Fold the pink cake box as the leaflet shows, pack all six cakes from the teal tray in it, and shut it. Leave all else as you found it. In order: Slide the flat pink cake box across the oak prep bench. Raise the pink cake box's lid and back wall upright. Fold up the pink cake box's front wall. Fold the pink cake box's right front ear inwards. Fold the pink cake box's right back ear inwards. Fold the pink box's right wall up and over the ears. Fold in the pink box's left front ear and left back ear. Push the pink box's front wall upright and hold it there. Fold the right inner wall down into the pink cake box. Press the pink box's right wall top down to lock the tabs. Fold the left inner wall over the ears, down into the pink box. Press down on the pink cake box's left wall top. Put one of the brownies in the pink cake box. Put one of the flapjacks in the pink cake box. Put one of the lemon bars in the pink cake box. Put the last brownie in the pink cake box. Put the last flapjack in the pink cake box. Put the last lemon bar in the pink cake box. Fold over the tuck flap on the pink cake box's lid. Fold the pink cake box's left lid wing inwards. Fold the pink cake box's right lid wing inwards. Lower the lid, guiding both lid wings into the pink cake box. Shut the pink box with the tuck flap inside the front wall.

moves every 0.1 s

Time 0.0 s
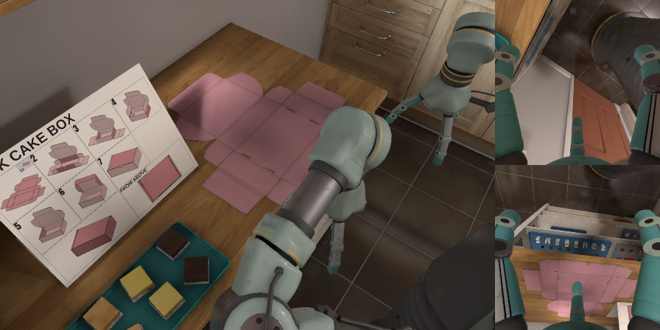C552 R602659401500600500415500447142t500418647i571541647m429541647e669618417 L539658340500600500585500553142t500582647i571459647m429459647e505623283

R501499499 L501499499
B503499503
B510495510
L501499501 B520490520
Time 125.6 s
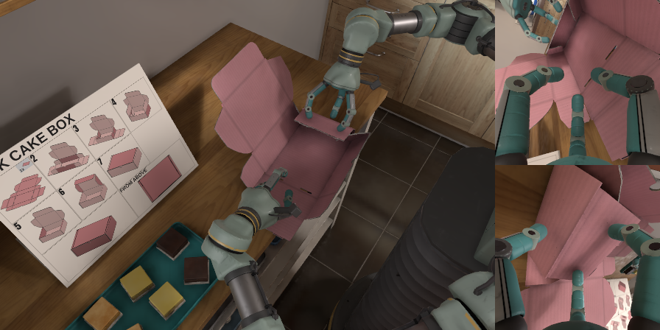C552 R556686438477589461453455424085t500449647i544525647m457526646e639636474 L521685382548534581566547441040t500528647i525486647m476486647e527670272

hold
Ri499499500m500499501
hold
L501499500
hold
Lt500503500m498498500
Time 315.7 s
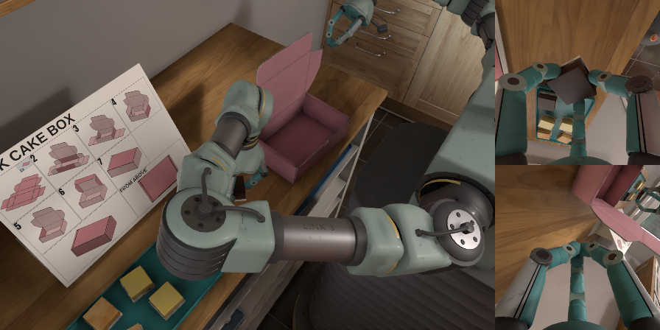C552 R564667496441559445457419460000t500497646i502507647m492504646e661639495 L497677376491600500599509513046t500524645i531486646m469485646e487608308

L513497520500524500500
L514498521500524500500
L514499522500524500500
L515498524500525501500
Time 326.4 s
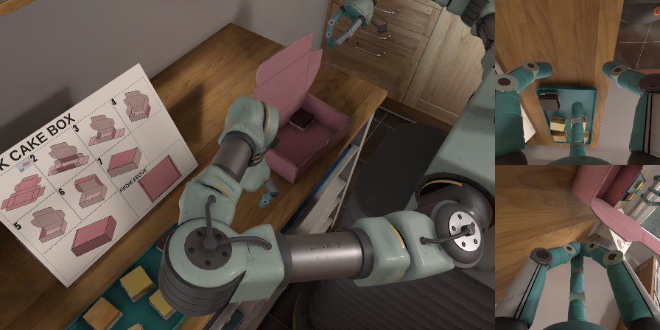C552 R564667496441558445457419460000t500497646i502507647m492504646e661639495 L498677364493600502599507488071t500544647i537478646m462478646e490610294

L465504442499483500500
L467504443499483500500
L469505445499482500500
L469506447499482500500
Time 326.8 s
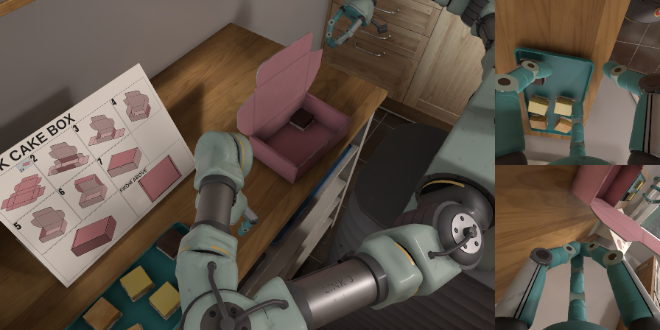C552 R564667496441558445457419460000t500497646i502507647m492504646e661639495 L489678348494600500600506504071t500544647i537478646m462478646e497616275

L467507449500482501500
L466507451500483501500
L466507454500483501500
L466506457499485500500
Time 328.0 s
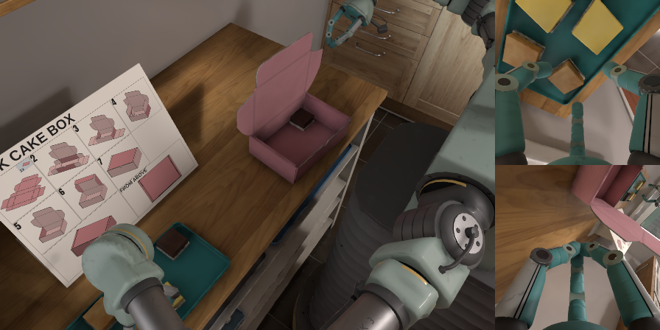C552 R564667496441559445457419460000t500497646i502507647m492504646e661639495 L454685305494600497589506546071t500544647i537478646m462478646e508627258

L487512487500495501500
L494518493500497501500
L498522497
L500517500
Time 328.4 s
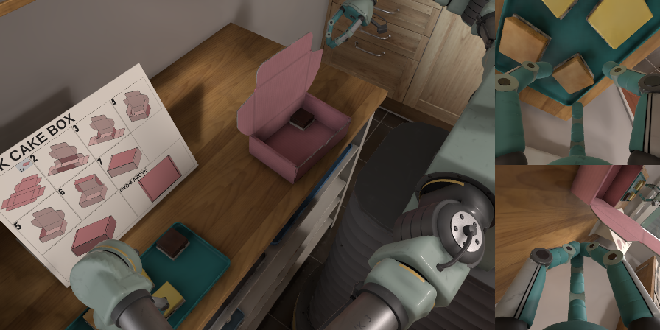C552 R564667496441559445457419460000t500497646i502507647m492504646e661639495 L450691302494600497586506550071t500544647i537478646m462478646e508628258

L500510500
hold
L501500500
hold
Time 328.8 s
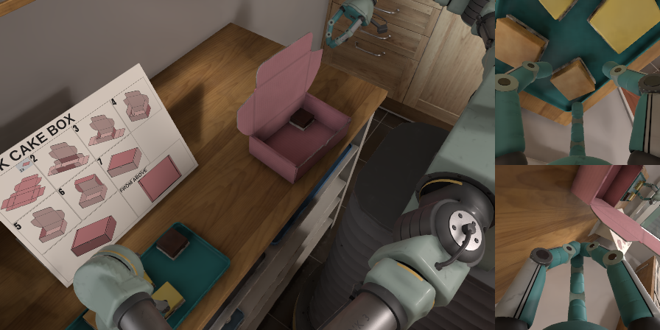C552 R564667496441559445457419460000t500497646i502507647m492504646e661639495 L450694302494600497586507550071t500544647i537478646m462478646e507628258

hold
hold
hold
L502498501
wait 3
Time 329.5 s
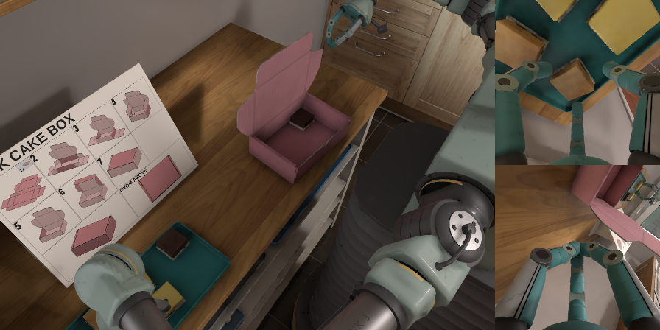C552 R564667496441559445457419460000t500497646i502507647m492504646e661639495 L450694302494600497586507550071t500544647i537478646m462478646e507628258

hold
L501499496500499500500
L501501493500498500500
L501503493
L501505494500498500500
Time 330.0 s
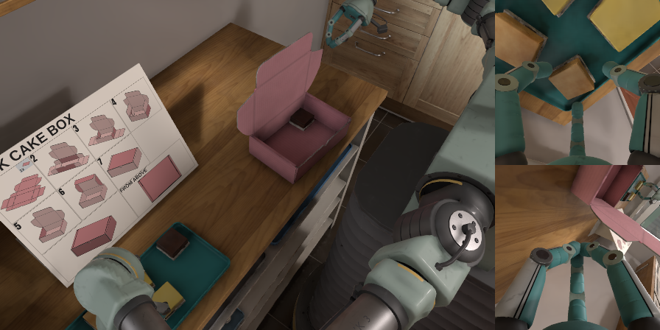C552 R564667496441559445457419460000t500497646i502507647m492504646e661639495 L450694301494600497586507551071t500544647i537478646m462478646e508629258

L501508496
L502511497
L502509498
hold
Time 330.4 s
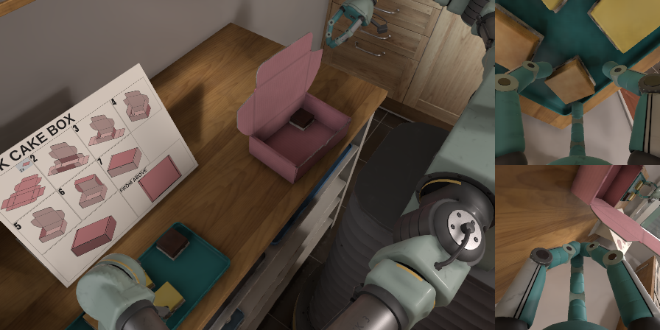C552 R564667496441559445457419460000t500497646i502507647m492504646e661639495 L450698300494600496585507552071t500544647i537478646m462478646e508629257

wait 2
L501499500
hold
Lt500491500i493504500m507504500
Lt500488500i490506500m510506500
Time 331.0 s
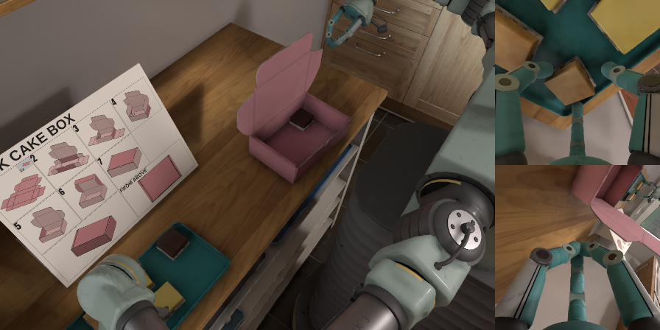C552 R564667496441559445457419460000t500497646i502507647m492504646e661639495 L450698300494600497585507552069t500542647i537478646m463479646e508629257

Lt500488500i490506500m510506500
Lt500487500m510506500
Lt500488500i502499500m499499500
Li498500500m502500500
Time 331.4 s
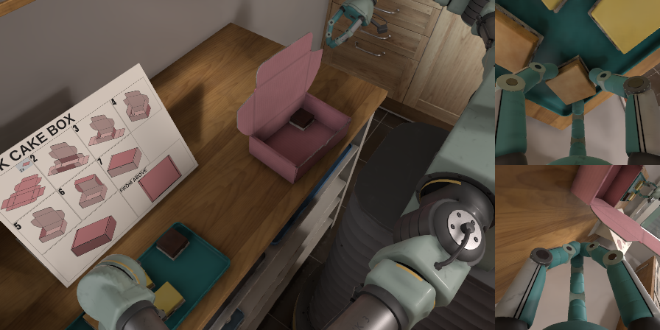C552 R564667496441559445457419460000t500497646i502507647m492504646e661639495 L450698300494600496585507552049t500524647i533482647m468483647e508629257

Lt500500499i493503499m506502498
Lt500501498i490505497m510505497
hold
hold
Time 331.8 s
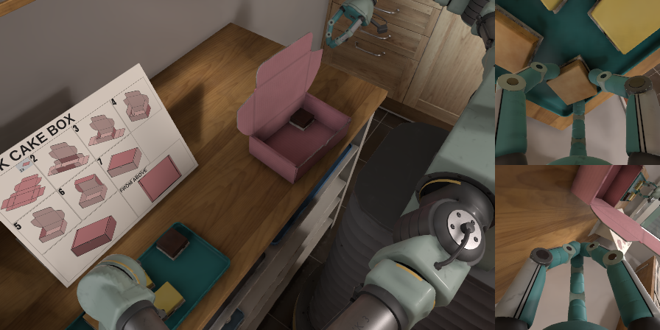C552 R564667496441559445457419460000t500497646i502507647m492504646e661639495 L450698300494600497585507552047t500525645i531485646m469485646e508629257

Li492502498m509502498
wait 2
L501492500
L501485500
L503476502500502500500
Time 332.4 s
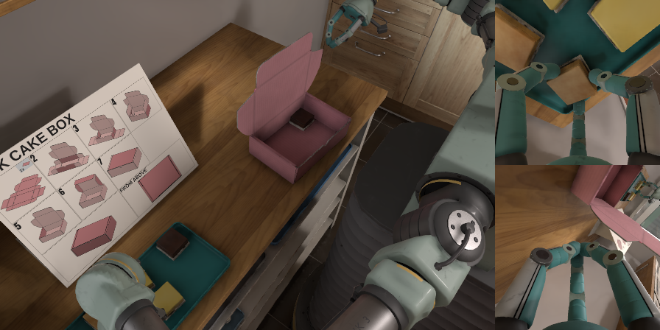C552 R563667496441559445457419460000t500497646i502507647m492504646e661639495 L450696300494600497585507552047t500525645i531485646m469485646e508629257

L505470505500504500500
L508468510500507500500
L511469515500509500500
L515474524500512500500
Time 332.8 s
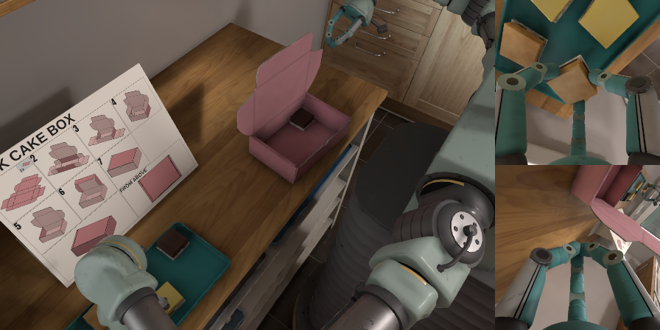C552 R564667496441559445457419460000t500497646i502507647m492504646e661639495 L453686304494600497589507545047t500525645i531485646m469485646e508628257

L520478533500515500500e493487510
L526482541500517500500
L530484547500517500500
L534485552500517500500
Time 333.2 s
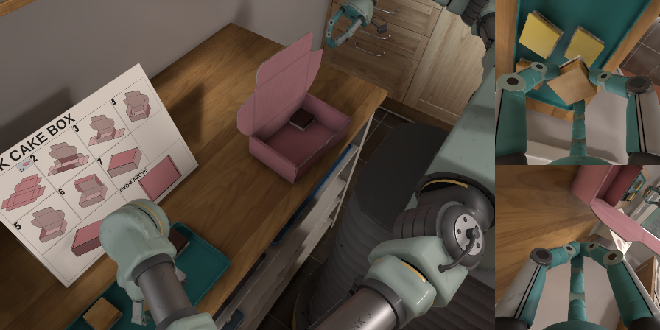C552 R564667496441559445457419460000t500497646i502507647m492504646e661639495 L460681317493600498596507529047t500525645i531485646m469485646e506624260

L536487555500518500500
L535490554500518500500
L534493552500518500500
L534495551501518500500
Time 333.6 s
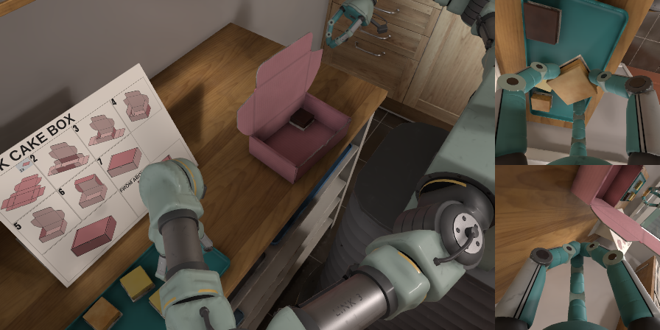C552 R564667496441559445457419460000t500497646i502507647m492504646e661639495 L471678335493600499599508509047t500525645i531485646m469485646e501619268

L535496551501519500500
L536496552501519500500i492501499e482483540
L536496553501519500500
L537495552501519501500
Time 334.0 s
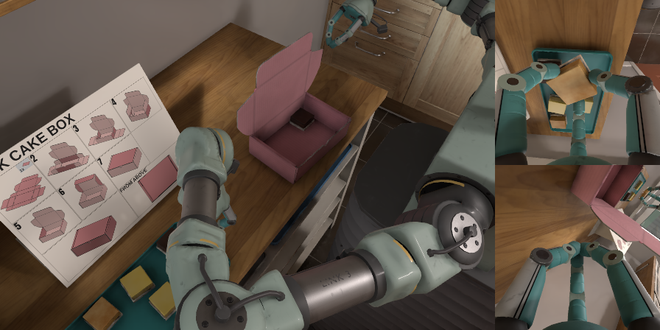C552 R564668496441559445457419460000t500497646i502507647m492504646e661639495 L482677352492600501599508488047t500525645i531484647m469485646e495614280

L538494552501519501500
L538495552501519501500
L538496553501519500500
L539497553501519500500i491502498
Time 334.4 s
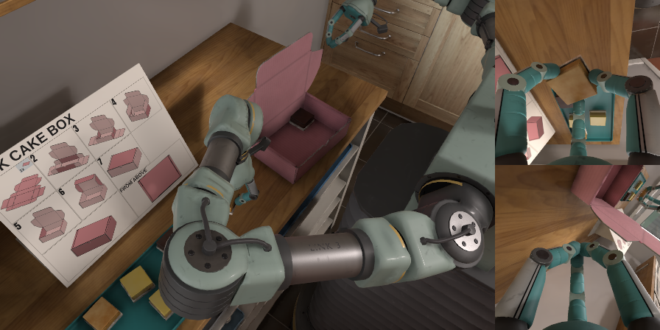C552 R564667496441559445457419460000t500497646i502507647m492504646e661639495 L493676369491600503594509467047t500525645i531484647m469485646e490609296

L539497552501519500500
L538498552501519501500
L537498552501519501500
L537500553501517500500
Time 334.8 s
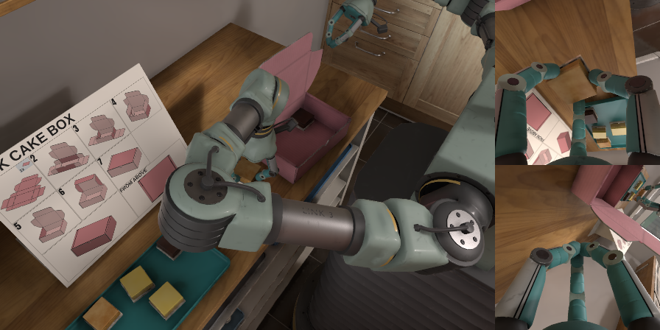C552 R564667496441559445457419460000t500497646i502507647m492504646e661639495 L505676387491599505585510448047t500525645i531484647m469485646e487606315

L537500554500514500500
L537500554500511500500
L536500555501509500500
L534500554501508500500
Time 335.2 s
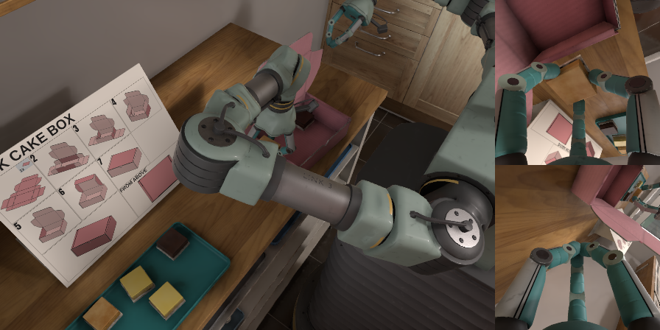C552 R564668496441559445457419460000t500497646i502507647m492504646e661639495 L515676403492600506579510439047t500525645i531484647m469485646e489605337

L531500553501507500500
L525501550501506500500
L518503545501505500500
L510511540501504500500
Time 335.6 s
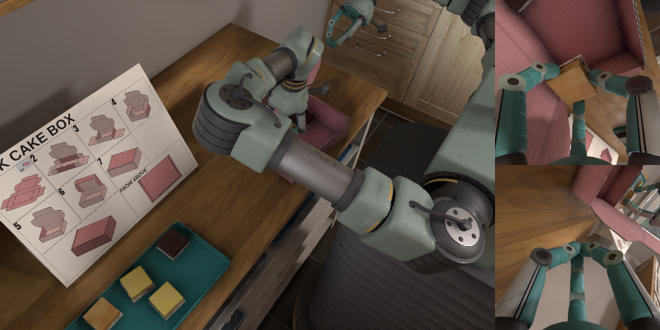C552 R564668496441558445457419460000t500497646i502507647m492504646e661639495 L523677420492599506574510433047t500525645i531484647m469485646e495606355

L504519534
L501525523
L500526512
L499526504
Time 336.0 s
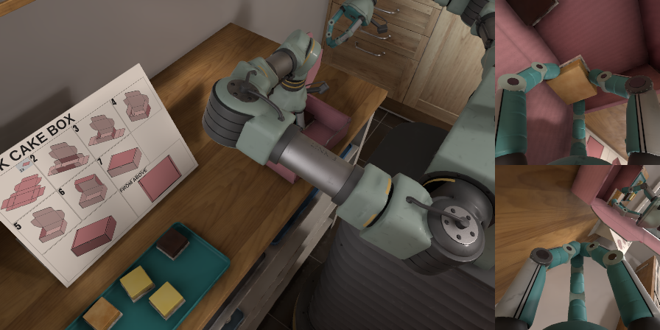C552 R564668496441558445457419460000t500497646i502507647m492504646e661639495 L524685429493599507572510432047t500525645i531484647m469485646e498611363

L498524501m509501498
L499518499
hold
hold
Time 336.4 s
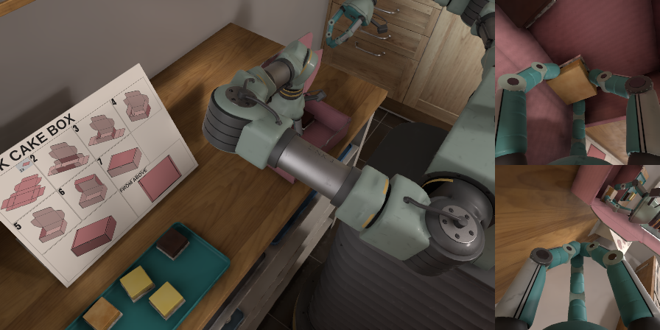C552 R564667496441558445457419460000t500497646i502507647m492504646e661639495 L524691430493599507573510432047t500525645i531484647m469485646e497615364

hold
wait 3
L499498498
L499499497
hold
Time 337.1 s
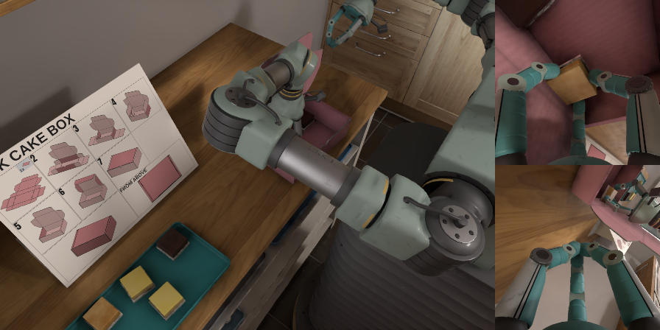C552 R564668496441558445457419460000t500497646i502507647m492504646e661639495 L524691430493599507573510432047t500525645i531484647m469485646e497615364

hold
hold
hold
L501505500
L501511500
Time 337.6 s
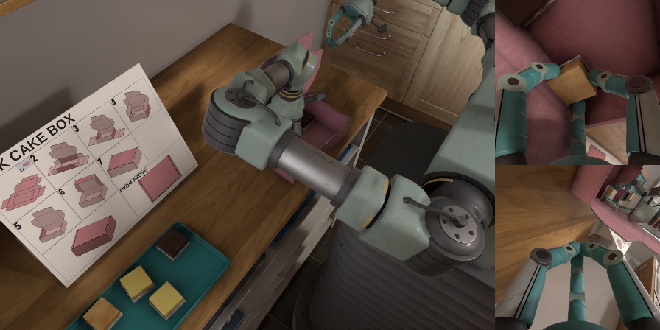C552 R564667496441558445457419460000t500497646i502507647m492504646e661639495 L524692430493599507573510432047t500525645i531484647m469485646e497616364

L501515500
L500515499
L500513499i490501497
L501510498
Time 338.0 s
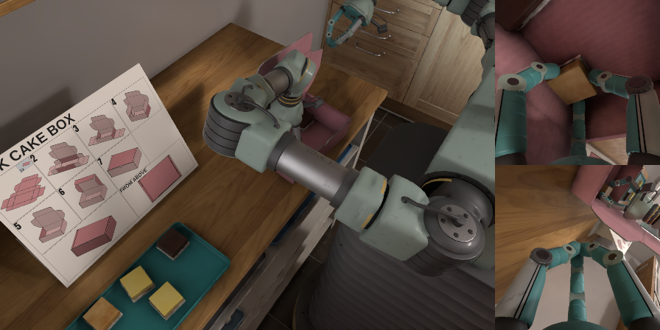C552 R564668496441558445457419460000t500497646i502507647m492504646e661639495 L524697430493599507573510432047t500525645i531484647m469485646e497619365

L501506498
Li491501498
hold
hold
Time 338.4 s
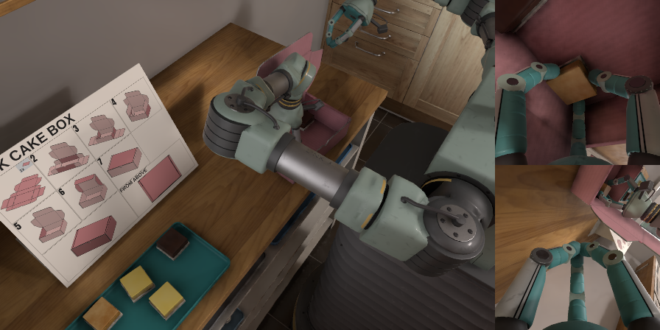C552 R564667496441558445457419460000t500497646i502507647m492504646e661639495 L524699430492599507573510432047t500525645i531484646m469485646e497620365

Lt500500501i493501498m507501498
Lt500500501i498500500m502500500
Lt500501500i501500500m499500500
Lt500502499i502499500m498499500
Lt500504499i503498500m497498500
Lt500505500i503497500m497497500
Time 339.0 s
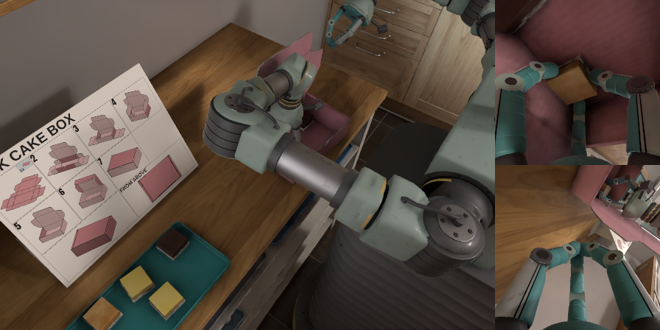C552 R564667496441558445457419460000t500497646i502507647m492504646e661639495 L524699430492599507573510432050t500526645i533484646m467484647e497620365

Lt500513501i506495500m494495500
Lt500513501i503496500m497496500
Li501498500
hold
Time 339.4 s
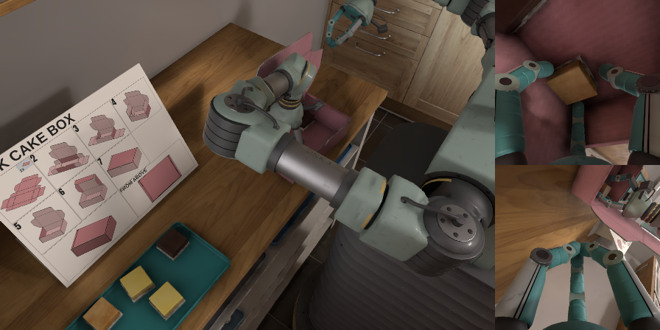C552 R564667496441558445457419460000t500497646i502507647m492504646e661639495 L524699430493599507573510432066t500539646i537479646m463480647e497620365

hold
hold
L503497497495500505500
L506496496489500510500
L508494496485500514500
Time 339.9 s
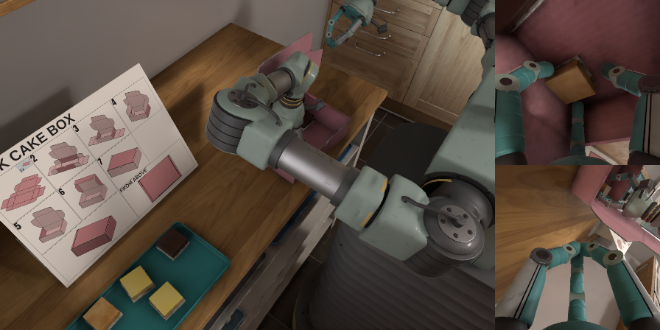C552 R564667496441559445457419460000t500497646i502507647m492504646e661639495 L524698429489599503572510431068t500541646i537479646m463479647e499618368

L508493496484500516500t500501500
L508492496483500517500
L506492497483500517500
L505493498484500516500
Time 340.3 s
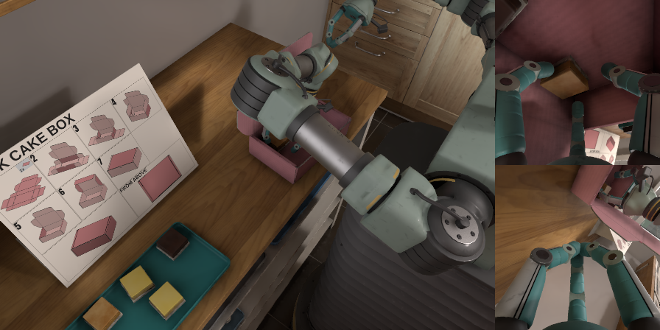C552 R564668497441558445457419460000t500497646i502507647m492504646e661639495 L526697428474596487570510430068t500542646i537479646m463479647e511611381

L503494498485500515500
L501495497487500513500
L498495494489500511500
L495496492490500510500
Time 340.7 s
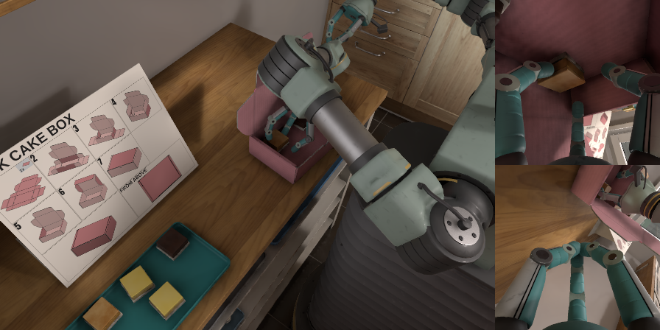C552 R564668496441558445457419460000t500497646i502507647m492504646e661639495 L526695427459587471569509428068t500542646i537479646m463479647e522609390

L493496490491500509500e514505511
L493497490492500508500
L493498491494500506500e503509506
L493498491495500505500
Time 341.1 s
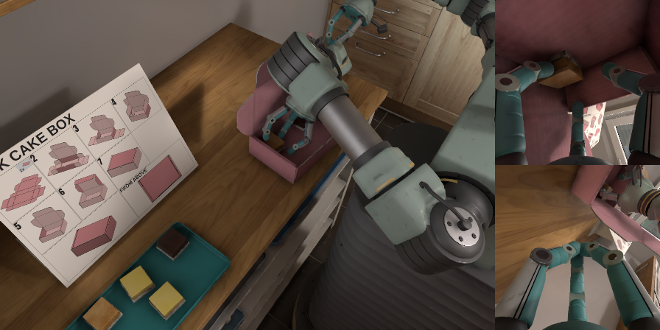C552 R564668496441558445457419460000t500497646i502507647m492504646e661639495 L524694425451579463568508427068t500542646i537479646m463479647e525610393

L494498491496500504500
hold
hold
hold
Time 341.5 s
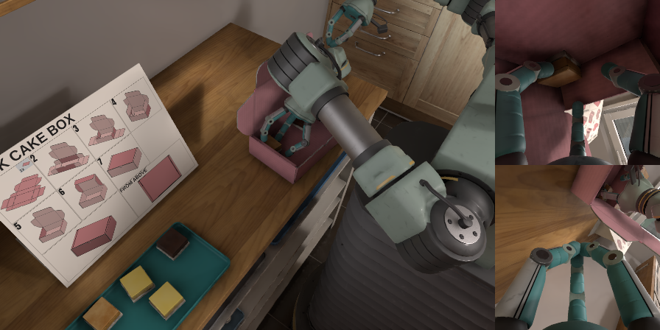C552 R564667496441558445457419460000t500497646i502507647m492504646e661638495 L522694422448575460568508427068t500542646i537479646m463479647e526610394

hold
Re497506501 L502492499504500497500t500502500i501499500m499499500
L505484500507499493500
L505475497511499488500
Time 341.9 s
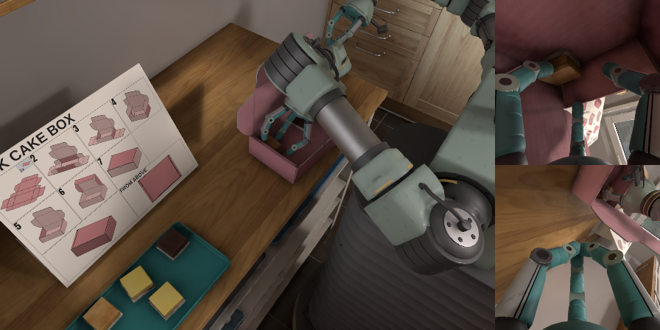C552 R564668496441558445457419460000t500497646i502507647m492504646e661639495 L523691423451579463568508427070t500543646i537479646m463479647e524609392

L504467494514498484500i501499500m499499500
L502466490516498482500
L499469485516497482500
L493472478517494484500
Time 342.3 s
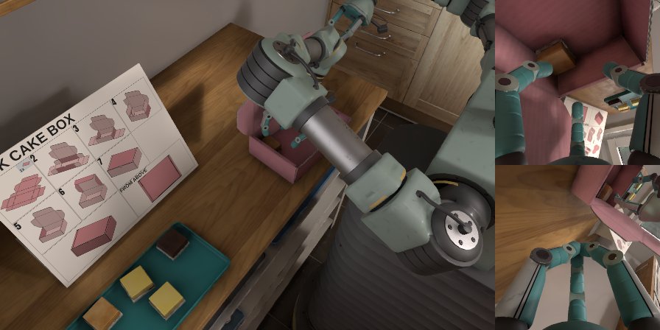C552 R564667496441558445457419460000t500497646i502507647m492504646e661640495 L524682420468592477571507430071t500544646i538478646m462478647e512603378

L486475472517491486500
L481481465517488487500
L477486460516486488500
L475492459514483490500
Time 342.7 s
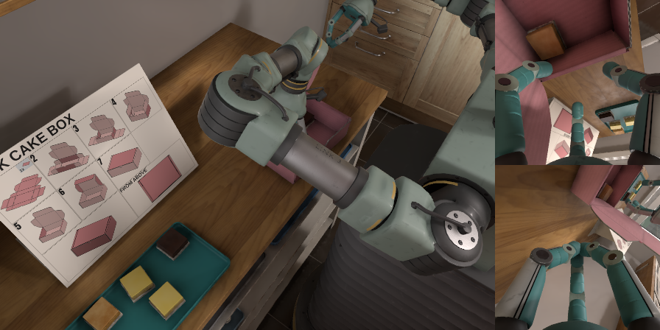C552 R564667496441558445457419460000t500497646i502507647m492504646e661640495 L518676410484598492581509442072t500544646i538478646m462478647e497603357

L473496459511480492500
L472499460509478494500
L470500461508478495500
L466501459506477496500
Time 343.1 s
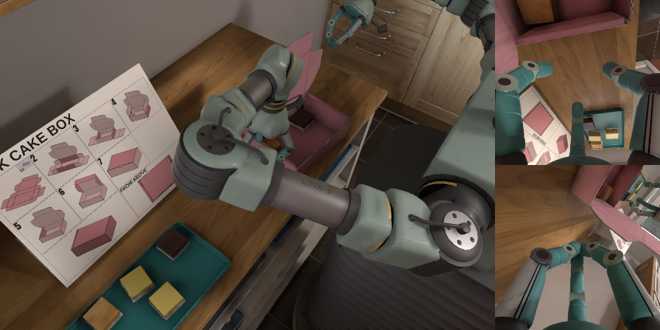C552 R564667496441558445457419460000t500497646i502507647m492504646e661640495 L509676398491600500593508464072t500544646i538478646m462478647e489607335

L463502457504477497500
L460502454502476498500
L458502452501475499500
L456502450501475500500
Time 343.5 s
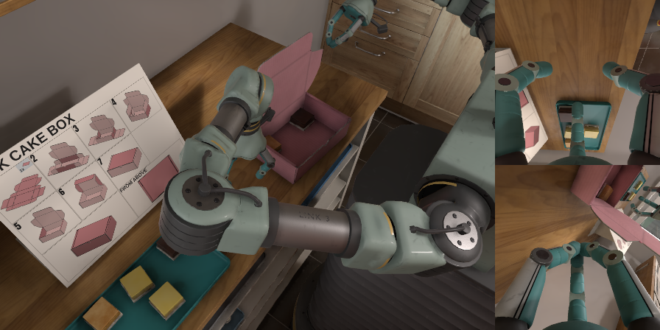C552 R564667496441558445457419460000t500497646i502507647m492504646e661640495 L498677385494600501599506486072t500544646i538478646m462478647e487611316

L454504449500475500500
L452505449500475500500
L452505449500475500500
L453506450499475501500
